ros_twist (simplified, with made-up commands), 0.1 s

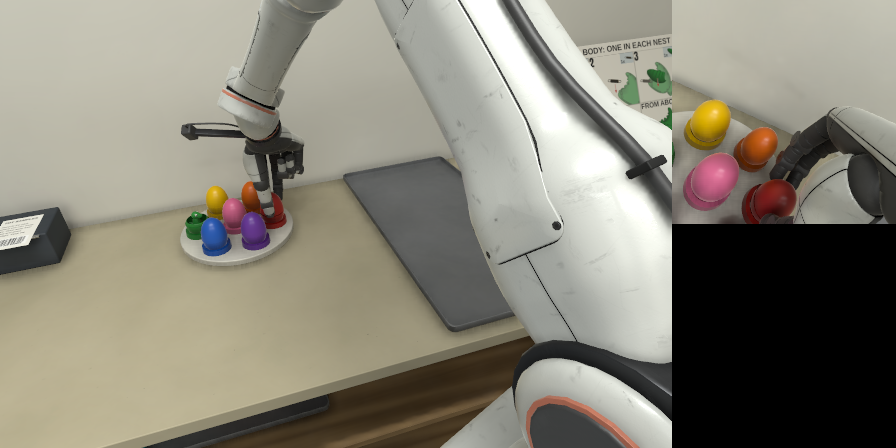R 784 -120 68, 0 0 -100, 82 -58 0, 37, tips 21 36 176, 34 94 178, 9 95 178, -15 61 79, -31 60 72. Base. Camera 42 215 521, 70 -47 -55, -59 -81 -6

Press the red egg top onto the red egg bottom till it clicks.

twist: {linear: {x: 0.002, y: 0.002, z: -0.015}, angular: {x: 0.00, y: 0.00, z: 0.00}}
gripper: {position: 0.023}
thumb: {thumb_x: 0.000, thumb_y: 0.000, thumb_z: 0.000}
index: {index_x: 0.000, index_y: 0.000, index_z: 0.000}
middle: {middle_x: 0.000, middle_y: 0.000, middle_z: 0.000}
ring: {ring_x: 0.000, ring_y: 0.000, ring_z: 0.000}
little: {little_x: 0.000, little_y: 0.000, little_z: 0.000}
cmd_vel: {linear: {x: 0.000, y: 0.000}, angular: {z: 0.00}}
